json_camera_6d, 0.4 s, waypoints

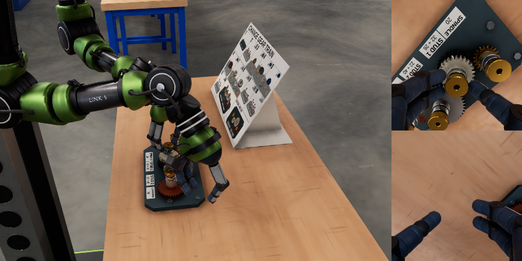R 11 125 806, 2 84 53, -79 -31 53, 38, tips 0 -28 145, 12 27 146, -12 27 146. L -77 37 1088, 2 84 53, 70 -39 59, 27, tips 0 22 146, 12 -21 147, -12 -21 147. Base. Camera 698, -2 -85 -53
{"right": {"position": [0.011, 0.125, 0.806], "rotation": [-0.611, 0.436, -0.661, -0.792, -0.311, 0.526], "gripper": 0.038, "thumb": [0.000, -0.028, 0.145], "index": [0.012, 0.027, 0.146], "middle": [-0.012, 0.027, 0.146]}, "left": {"position": [-0.077, 0.037, 1.088], "rotation": [-0.711, -0.363, 0.602, 0.703, -0.394, 0.592], "gripper": 0.027, "thumb": [0.000, 0.022, 0.146], "index": [0.012, -0.021, 0.147], "middle": [-0.012, -0.021, 0.147]}, "base": [0.000, 0.000, 0.000]}

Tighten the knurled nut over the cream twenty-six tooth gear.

{"right": {"position": [0.011, 0.125, 0.805], "rotation": [-0.611, 0.435, -0.662, -0.792, -0.311, 0.526], "gripper": 0.038, "thumb": [0.000, -0.028, 0.145], "index": [0.012, 0.026, 0.146], "middle": [-0.012, 0.027, 0.146]}, "left": {"position": [-0.077, 0.037, 1.088], "rotation": [-0.710, -0.363, 0.603, 0.704, -0.393, 0.592], "gripper": 0.020, "thumb": [0.000, 0.023, 0.146], "index": [0.012, -0.013, 0.147], "middle": [-0.012, -0.014, 0.147]}, "base": [0.000, 0.000, 0.000]}
